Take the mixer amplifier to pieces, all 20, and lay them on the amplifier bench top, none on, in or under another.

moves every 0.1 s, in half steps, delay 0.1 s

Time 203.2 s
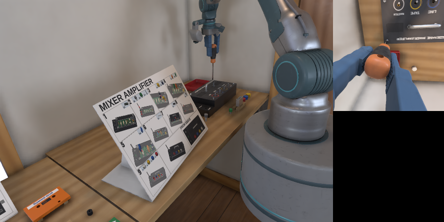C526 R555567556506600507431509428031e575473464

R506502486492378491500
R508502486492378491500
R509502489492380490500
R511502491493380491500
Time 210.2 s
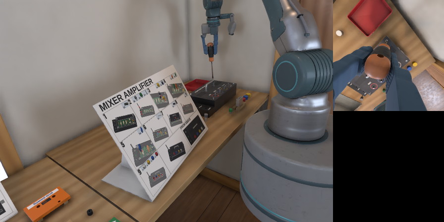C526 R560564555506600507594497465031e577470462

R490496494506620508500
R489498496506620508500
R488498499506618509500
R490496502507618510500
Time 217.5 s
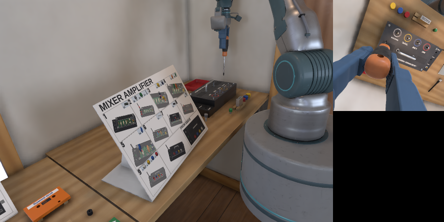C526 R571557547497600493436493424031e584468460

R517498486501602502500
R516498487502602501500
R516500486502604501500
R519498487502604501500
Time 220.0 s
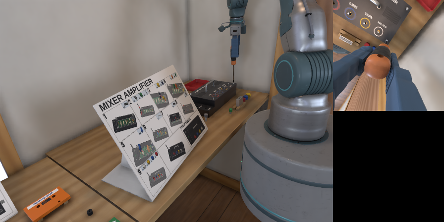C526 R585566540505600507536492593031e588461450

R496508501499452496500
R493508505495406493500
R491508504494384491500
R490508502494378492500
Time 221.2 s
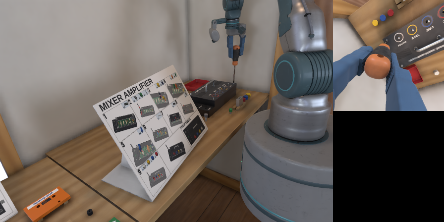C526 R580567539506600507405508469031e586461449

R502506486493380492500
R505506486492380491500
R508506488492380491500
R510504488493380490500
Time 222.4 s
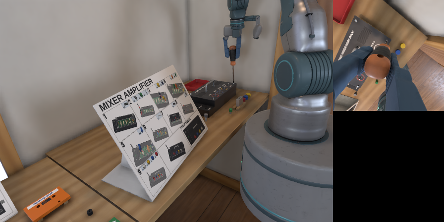C526 R585567537505600506598496481031e588460448

R499482494504546501500
R492488491507594505500
R489496491507616508500
R490498494507618508500
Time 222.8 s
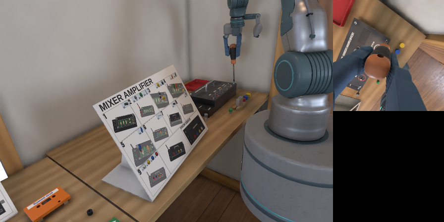C526 R584565536506600507582499442031e588459446

R492498497505618509500
R490498497506620509500
R489496500507620509500
R491494503507618509500
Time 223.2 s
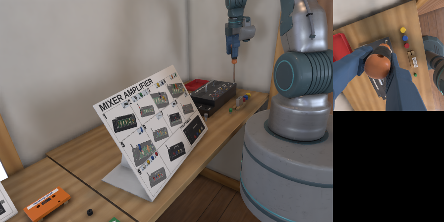C526 R582565536506600506506506400031e587459446

R494494506506618508500
R496496507507620509500
R497498506507620510500
R500498506508620509500
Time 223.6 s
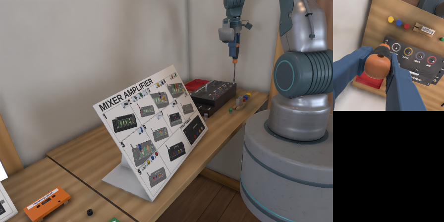C526 R580565538505600506426508433031e587460448

R503496507507620507500
R505496509508618508500
R509496508507618507500
R510496504508620508500
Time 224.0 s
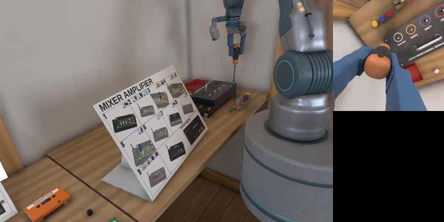C526 R581565540505600507401504515031e587461450

R511494501508620508500
R509494500508620507500
R509494498507620508500
R509496494507612507500
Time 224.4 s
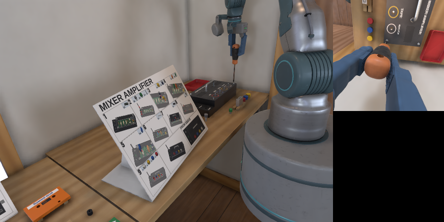C526 R583565541506600507451497587031e588461450

R507496494505570504500
R503496496502526502500
R500498498500504500500
hold
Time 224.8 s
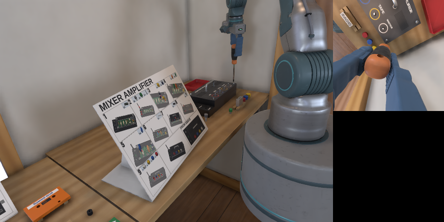C526 R584565540505600507492494599031e588461450

R500496496500508500500
R505500492504550504500
R509506488506586506500
R507512489504566504500
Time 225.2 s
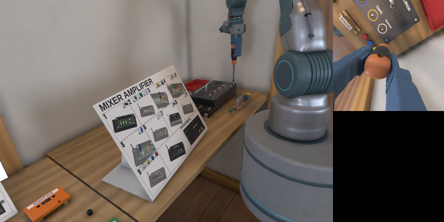C526 R585565540505600507516492598031e588460449

R501514496500516500500
R496508501497454497500
R495506504494406494500
R493506504492382492500
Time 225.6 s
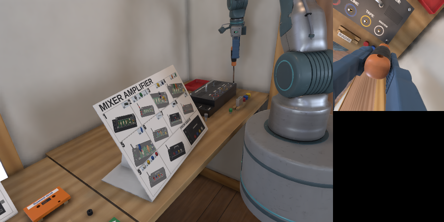C526 R585567540506600507512492599031e588461450

R490506500494378492500
R488506498493378493500
R489506495493378492500
R489506494492378491500
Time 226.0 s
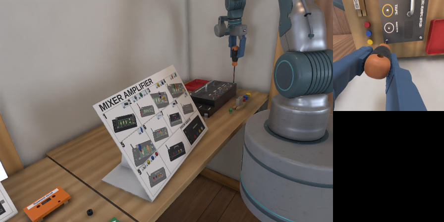C526 R583567541506600507431499572031e587461451

R490506490492378494500
R494506487492378493500
R495506487492378492500
R498504486490378492500
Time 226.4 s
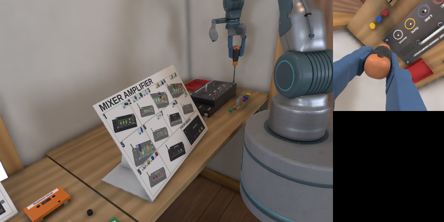C526 R581567539506600508401507491031e586461449

R499504485490378492500
R503504484491378491500
R505504484492378491500
R507504486492378491500
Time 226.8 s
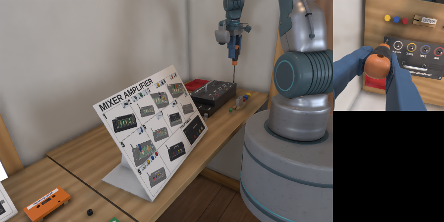C526 R580567537505600508446509417031e587460448

R510504488492378488500
R510502491491378490500
R512502494492380490500
R513502497492380490500
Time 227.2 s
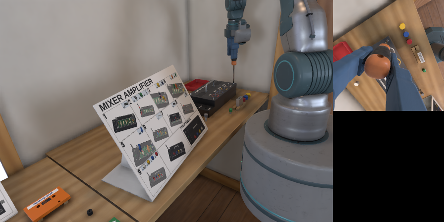C526 R582567536505600507532505405031e588459447

R512502497494378489500
R513502500496378489500
R511500501495386491500
R507492501496426493500
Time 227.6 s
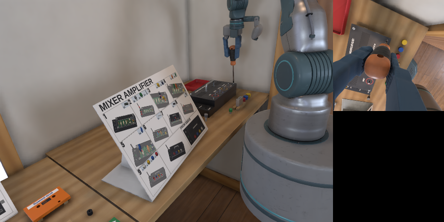C526 R584567536505600507594498465031e588460448

R503484497501480496500
R499482492504544501500
R492488491507594505500
R489496493507616508500
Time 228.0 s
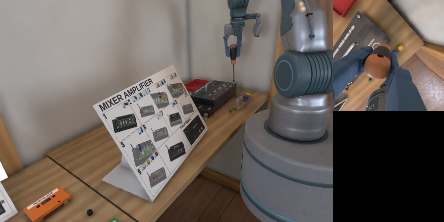C526 R585565536505600507592498462031e588459446

R488498495505620509500
R490498498505620509500
R490498500506620509500
R490498502507618509500
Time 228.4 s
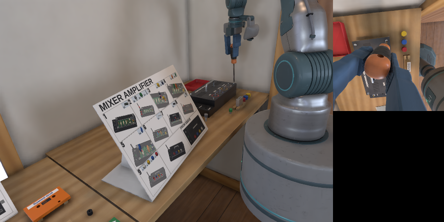C526 R582565536506600506528504404031e587459446

R491496505507618509500
R494496506506620508500
R496496507508620508500
R498496505508618507500
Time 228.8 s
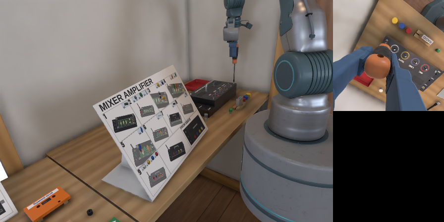C526 R581565537506600506443508418031e587460448

R501496504508618509500
R502496507507620510500
R506494507507620509500
R507494505507620507500
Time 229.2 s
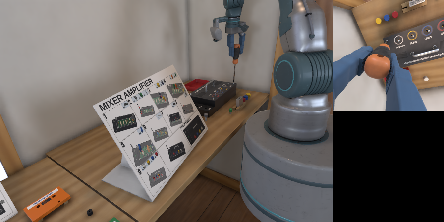C526 R581565539505600507400505494031e587461449

R508496504508620508500
R511496503508620508500
R512496501507620508500
R513496497507620508500
